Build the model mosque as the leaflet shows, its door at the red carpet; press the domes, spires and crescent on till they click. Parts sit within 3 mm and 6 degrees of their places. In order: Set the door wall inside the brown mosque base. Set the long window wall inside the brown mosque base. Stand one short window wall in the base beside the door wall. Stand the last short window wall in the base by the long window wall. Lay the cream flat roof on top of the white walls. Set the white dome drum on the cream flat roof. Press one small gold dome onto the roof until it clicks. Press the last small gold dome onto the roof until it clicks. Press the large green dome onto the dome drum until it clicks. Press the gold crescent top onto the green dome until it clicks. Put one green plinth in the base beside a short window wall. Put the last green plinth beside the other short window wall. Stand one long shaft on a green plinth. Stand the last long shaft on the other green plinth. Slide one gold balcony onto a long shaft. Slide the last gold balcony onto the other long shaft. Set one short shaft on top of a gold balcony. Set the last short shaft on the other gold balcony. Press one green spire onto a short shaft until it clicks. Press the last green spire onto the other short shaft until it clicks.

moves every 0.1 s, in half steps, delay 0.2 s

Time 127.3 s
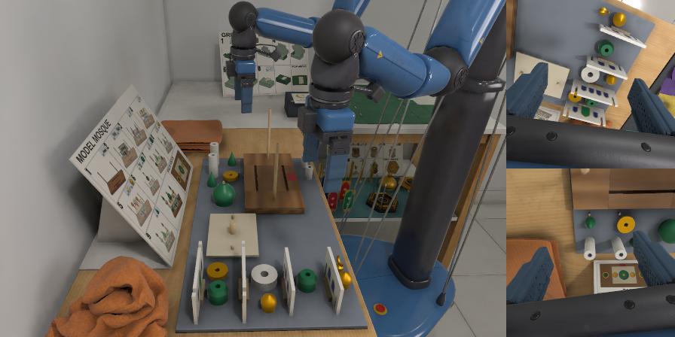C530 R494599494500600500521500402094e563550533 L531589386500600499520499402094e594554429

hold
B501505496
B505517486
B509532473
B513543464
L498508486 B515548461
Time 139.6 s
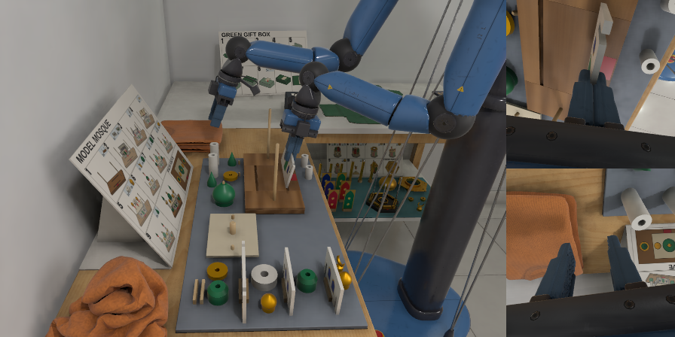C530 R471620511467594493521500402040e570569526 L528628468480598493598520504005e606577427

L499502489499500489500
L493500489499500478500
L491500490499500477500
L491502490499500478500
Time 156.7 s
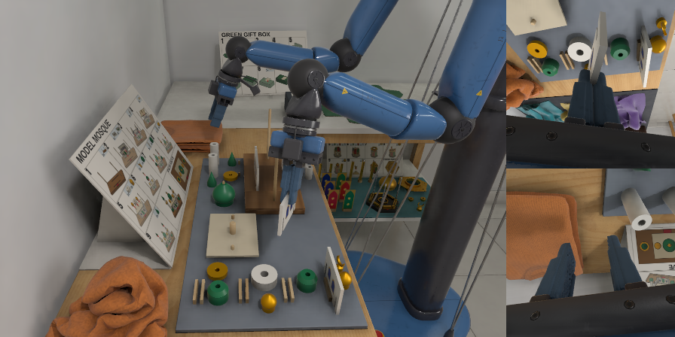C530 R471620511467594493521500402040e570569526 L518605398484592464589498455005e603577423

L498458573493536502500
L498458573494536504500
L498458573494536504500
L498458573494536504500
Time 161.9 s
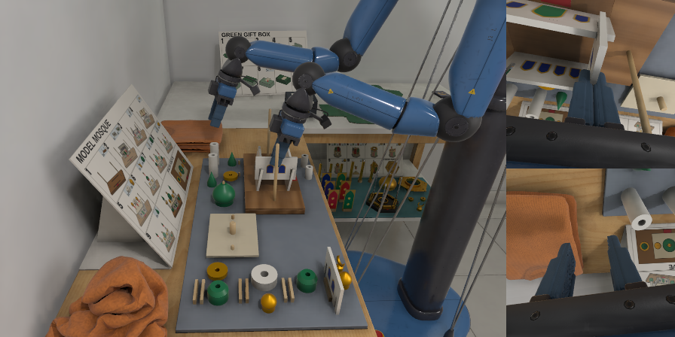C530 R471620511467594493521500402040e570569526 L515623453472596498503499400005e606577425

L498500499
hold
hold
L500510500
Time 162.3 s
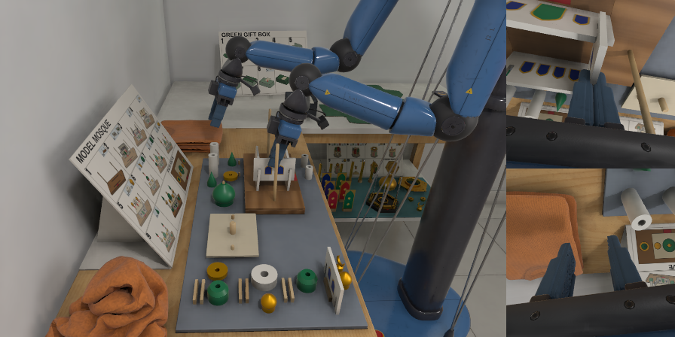C530 R471620511467594493521500402040e570569526 L514623453472596498503499400005e605577426

L500522500
L500524500
L501524498
L500518500
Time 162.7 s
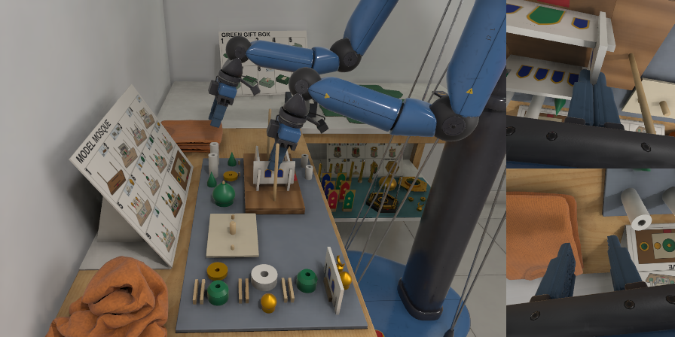C530 R471620511467594493521500402040e570569526 L514627453472596498503499400005e605577426

L500508500500500500514
L500504500
hold
hold
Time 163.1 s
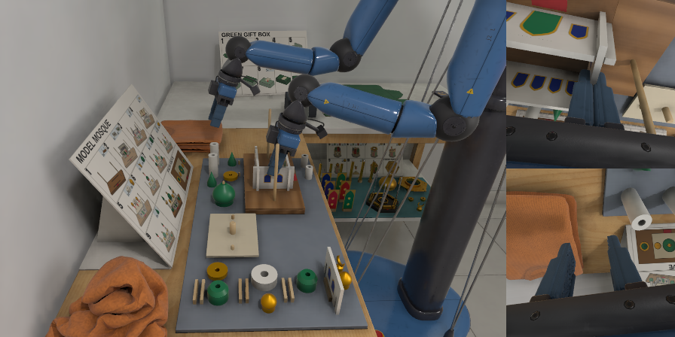C530 R471620511467594493521500402040e570569526 L514630453472596498503499400005e606577425

L500500500
hold
hold
R500498513 L506482500
R500498525 L513460500
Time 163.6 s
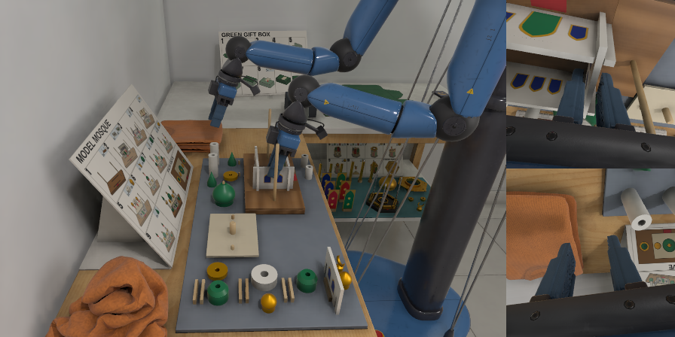C530 R471620511467594493521500402040e570569526 L514630453472596498503499400019e606577425

R501500536 L518432502
R501500540 L525416502500502500507
R499500534 L534428488501508498500
R499500521 L541454472499518497500
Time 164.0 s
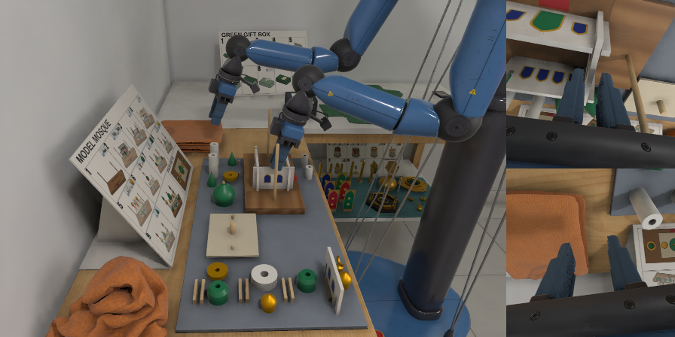C530 R471620518467594493521500402040e570569528 L518616453472596499503499400019e608577425

R499500508 L544482458499526497500
L547504448499532496500
L551514443499534496500
L553514444499536496500
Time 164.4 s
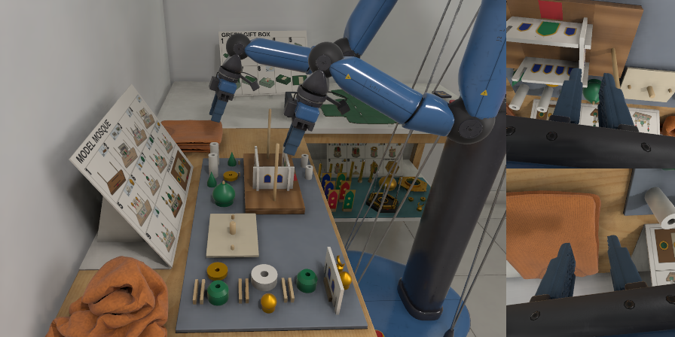C530 R471620521467594493521500402040e570569529 L528611445474597503484499401026e617577422

L550514445499536497500
L548514445499534497500
L546514446497534497500
L542514444497534497500
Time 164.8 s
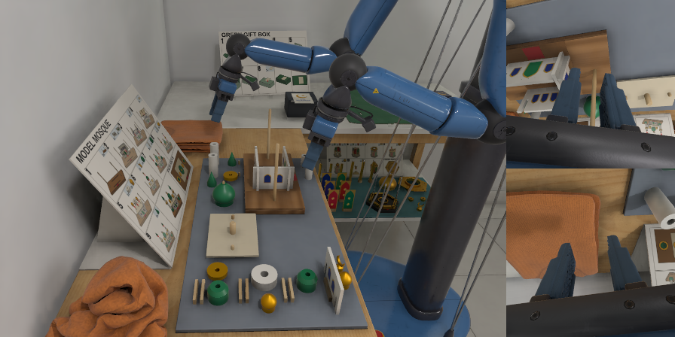C530 R471620521467594493521500402040e570569529 L539614433478597510458500409026e630576422

L533514439497536497500
L525514439497536497500
L517514436497534497500
L508514433496534499500
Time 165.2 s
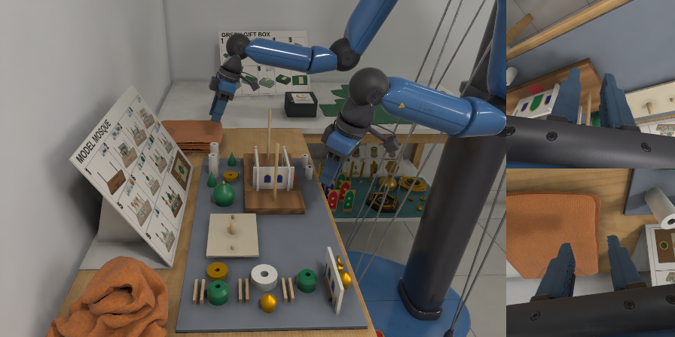C530 R471620521467594493521500402040e570569529 L546617421483598513438500422026e633575428

L502514431496536499500
L498514430495536496500
L492514430495534496500
L486514428494536498500
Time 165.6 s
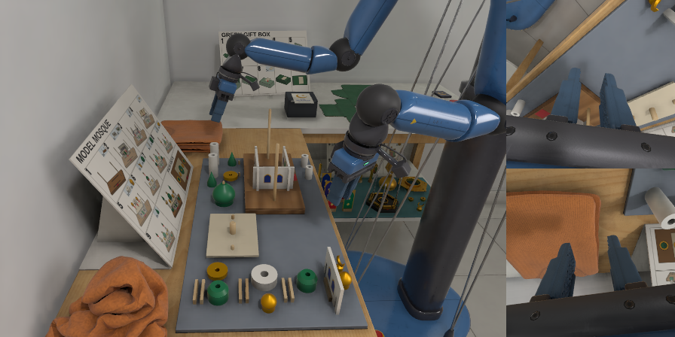C530 R471620521467594493521500402040e570569529 L548620407488598516419499441026e625576430

L485512425496536499500
L483512425496534499500
L481512426496534499500
L480512428494534498500
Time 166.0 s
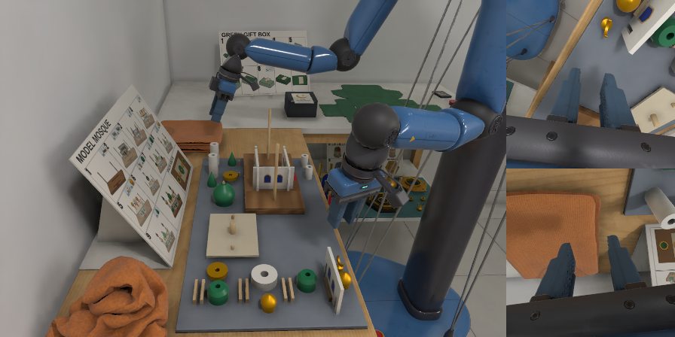C530 R471620521467594493521500402040e570569529 L545624389494599516405499468026e613577424

L483512433494532498500
L486510442496528501500
L490506461497520501500
L495502477498510499500
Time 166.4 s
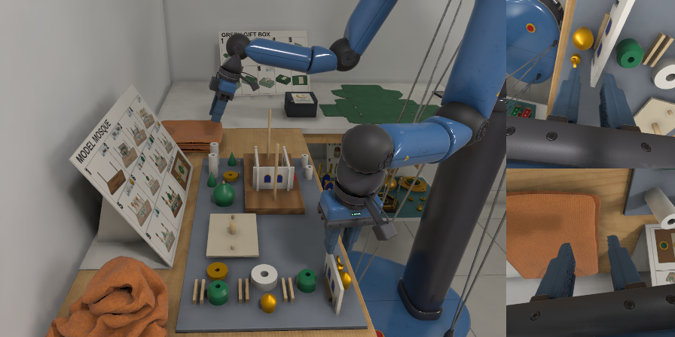C530 R471620521467594493521500402040e570569529 L541626374498599514400499492026e603577416

L499500491498504499500
hold
hold
L500510500500500500500
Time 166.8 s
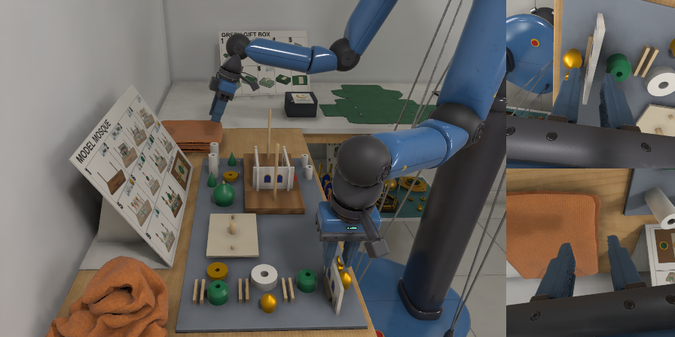C530 R471620521467594493521500402040e570569529 L540627371499599514400499497026e601576414

L500522500
L500530500
L501532503
L501524503
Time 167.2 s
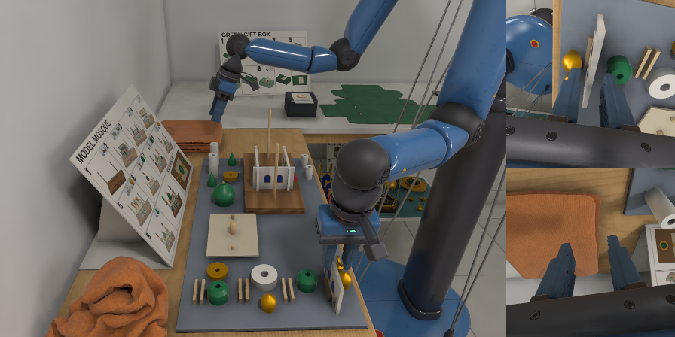C530 R471620521467594493521500402040e570569529 L540630371499599514400500497026e601576414

L500512500500500500474
L500506500
hold
L500502500
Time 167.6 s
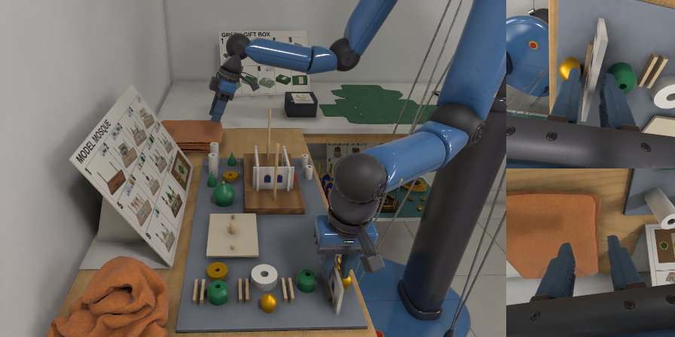C530 R471620521467594493521500402040e570569529 L540635371499599514400500497026e601576414

hold
hold
hold
hold
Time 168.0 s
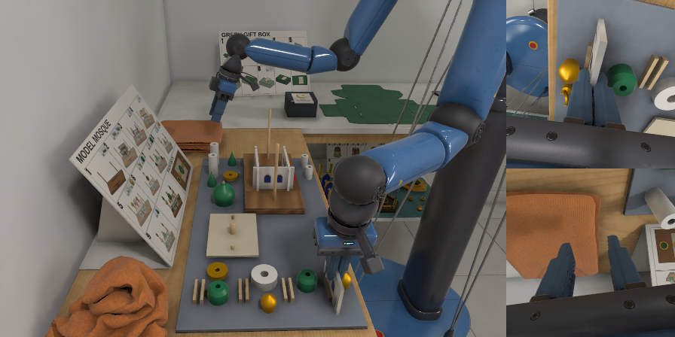C530 R471620521467594493521500402040e570569529 L540635371499599514400500497005e601576414

hold
L500480500
L501458503
L500444519500492500500
L500440542501484498500
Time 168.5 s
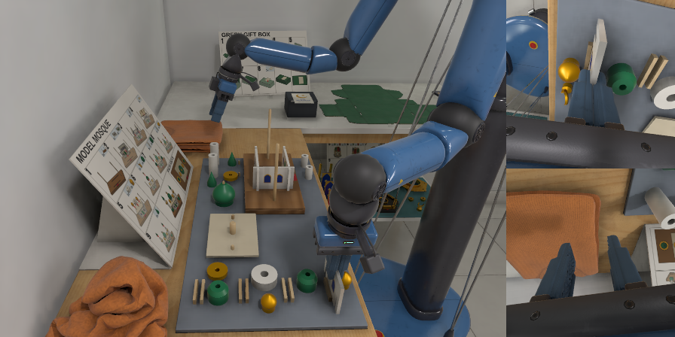C530 R471620521467594493521500402040e570569529 L540632371499599514400499497005e601576415

L499454565501476496500
L497472583501468496500
L499484590501464496500
L500486589503464497500
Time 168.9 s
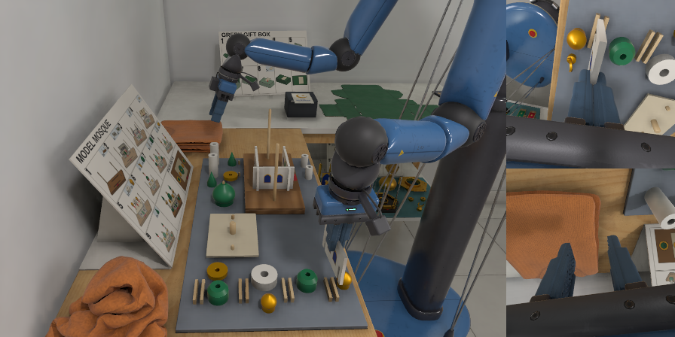C530 R471620521467594493521500402040e570569529 L540621382499599513402501482005e606577420

L497486590503466497500
L495486591503466497500
L495486589505464497500
L496484587505464497500
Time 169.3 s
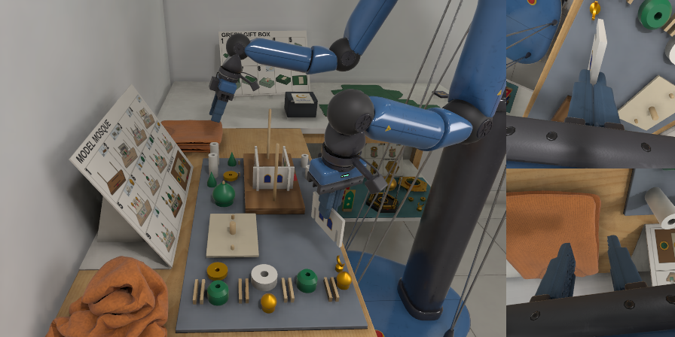C530 R471620521467594493521500402040e570569529 L539618404497599513411504454005e613577424

L490486587505464497500
L483486587505464497500
L479486586505464497500
L475486587505464497500
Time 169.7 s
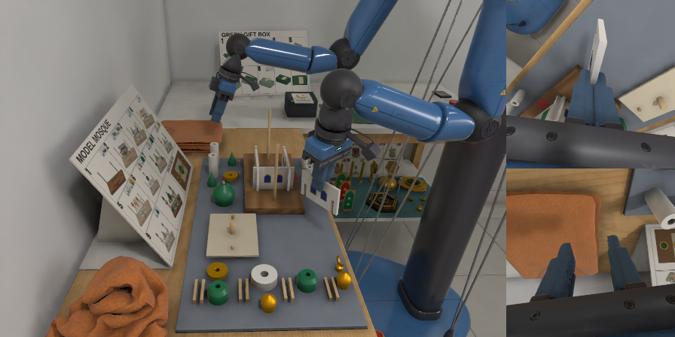C530 R471620521467594493521500402040e570569529 L537615421496599514425506434005e616577424

L471486585505466497500
L468484582505466497500
L466486581505464497500
L464486583505464497500
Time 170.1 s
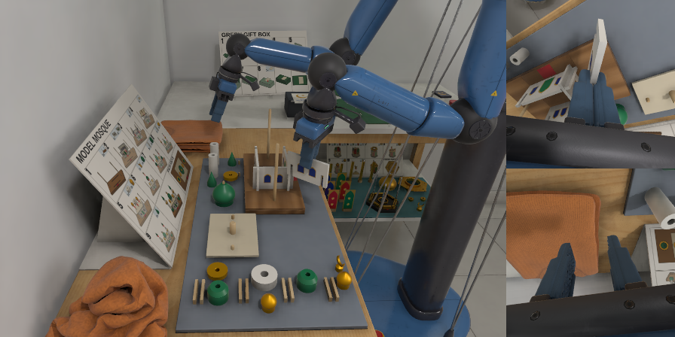C530 R471620521467594493521500402040e570569529 L531611442493599515448510415005e610577423

L461484584506464500500
L459482583506464500500
L460484581504464499500
L462486580504466499500
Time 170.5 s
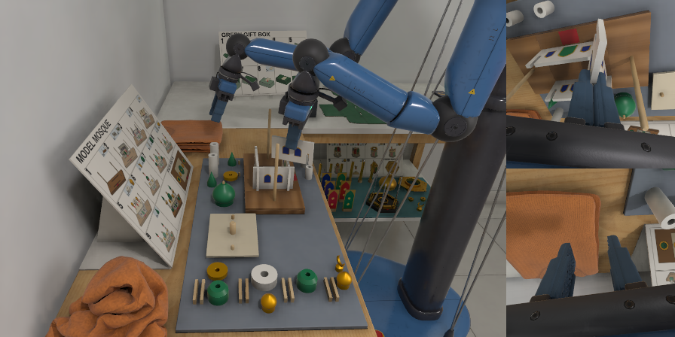C530 R471620521467594493521500402040e570569529 L524608458490598516471513405005e601577427

L464488575506468500500
L468490565504472501500
L478508545502480501500
L489528526502488501500
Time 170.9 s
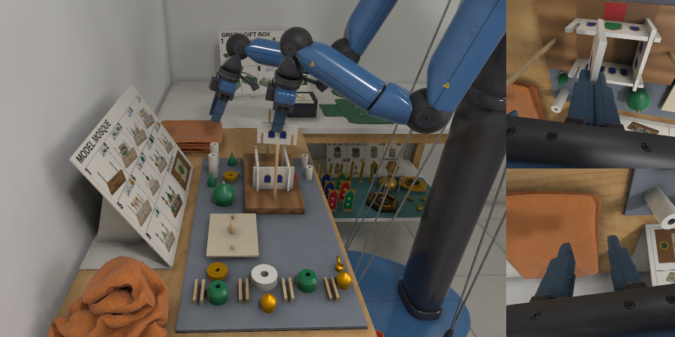C530 R471620521467594493521500402040e570569529 L515605476486598516498516401005e591575433

L497534509
L499528502
L501514498502500501500
L501504498
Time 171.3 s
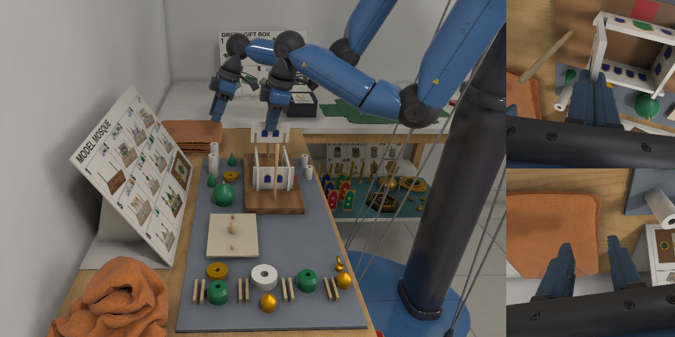C530 R471620521467594493521500402040e570569529 L513611480485598516503517401005e591574434

hold
hold
L500504500
L500508500
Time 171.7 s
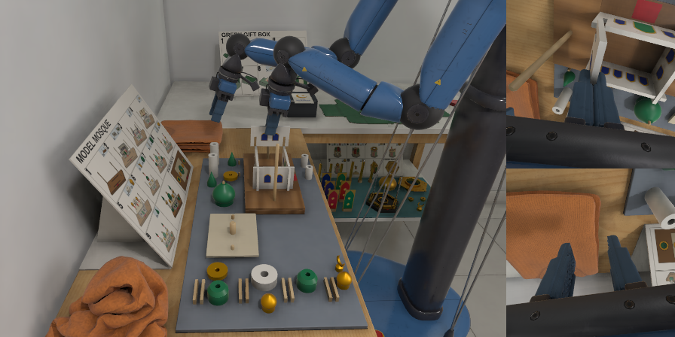C530 R471620521467594493521500402040e570569529 L513612480485597517503517402005e591575434

L500508500
L500508500
L501506498
L500506494498500499500
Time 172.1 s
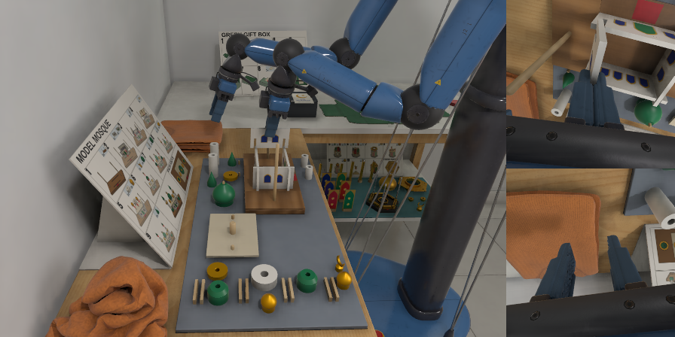C530 R471620521467594493521500402040e570569529 L513614480485597517503517402005e591575434

L501506492
hold
L499504502488500498500
L499502508479500499500
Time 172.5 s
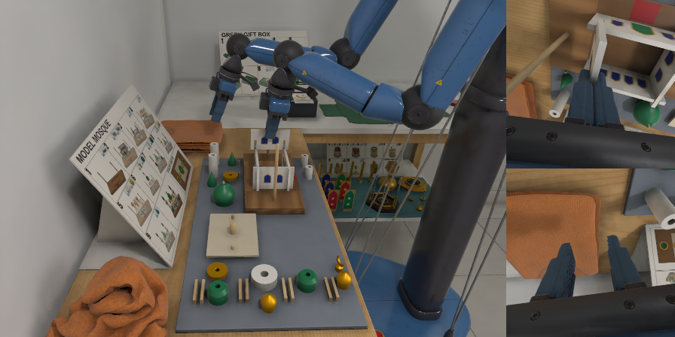C530 R471620521467594493521500402040e570569529 L513615479486598516503516401005e592575433

L502502507483500501500
hold
L500498500
hold
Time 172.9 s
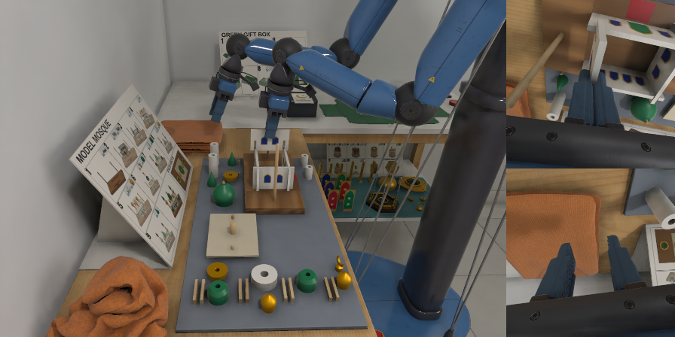C530 R471620521467594493521500402040e570569529 L513615480486599506503506400005e589574436

L500500500
L501514503494500498500
L501528504490500499500
L501532504489500501500
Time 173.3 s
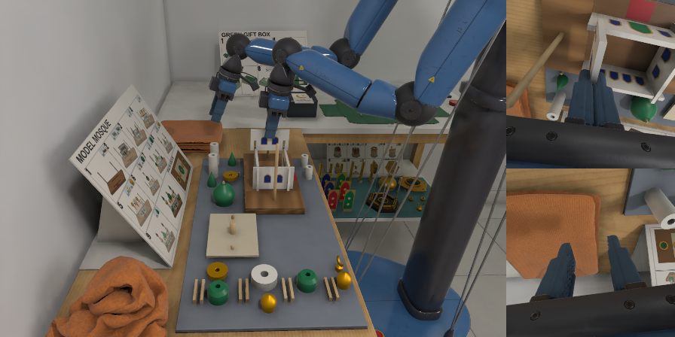C530 R471620521467594493521500402040e570569529 L513617480487599503503504400005e589573437

L501528503494500500500
L504518501
L508506501
L513504500
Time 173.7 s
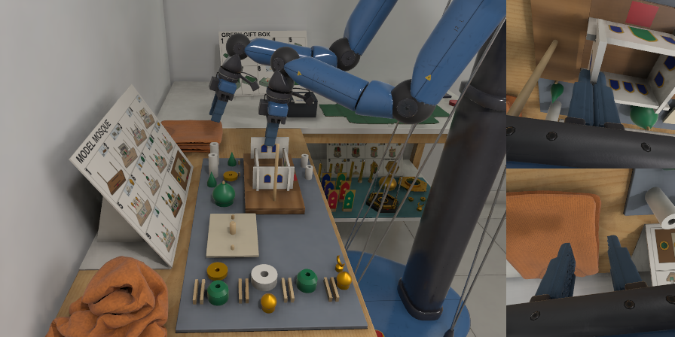C530 R471620521467594493521500402040e570569529 L513622481486599499503500400005e588573438

L511506499
R499500502 L502508501
L494508500
hold
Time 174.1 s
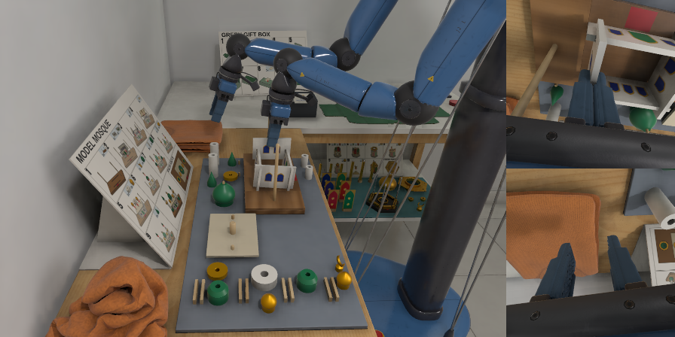C530 R470620521467594493521500402040e570569529 L514623481487599499503500400005e590574438

hold
hold
L500510500
L500522500
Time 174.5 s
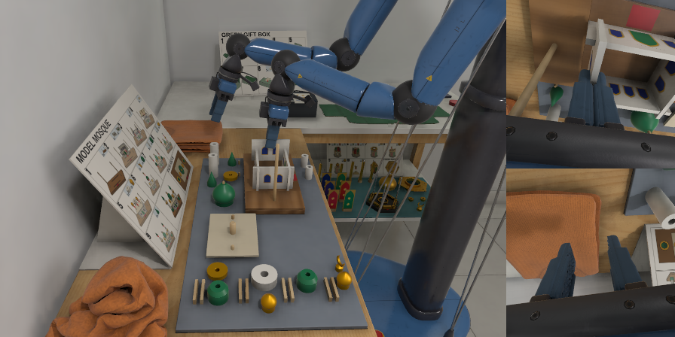C530 R471620521467594493521500402040e570569529 L514624481487599499503500400005e589573438

L500526500
L500524500
L500516500
L500508500500500500514
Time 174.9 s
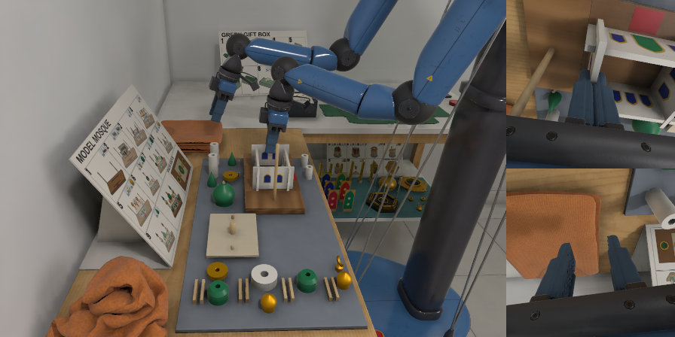C530 R471620521467594493521500402040e570569529 L514629481487599499503500400005e589573438

L500504500
L500502500
hold
hold
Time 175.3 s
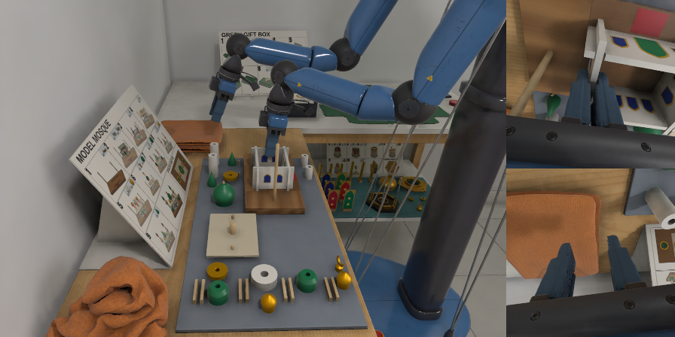C530 R471620521467594493521500402040e570569529 L514630481487599499503500400019e589573438

hold
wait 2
L500482500
L500462500
L499444497
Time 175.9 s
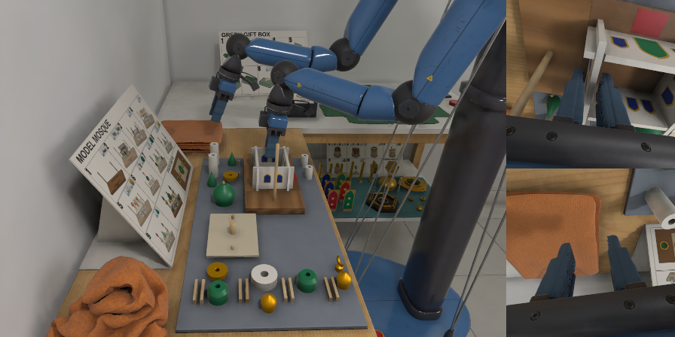C530 R471620521467594493521500402040e570569529 L514628481487599499503500400019e589573438

L497438491499500502512
L487452462
L477472431
L471484412
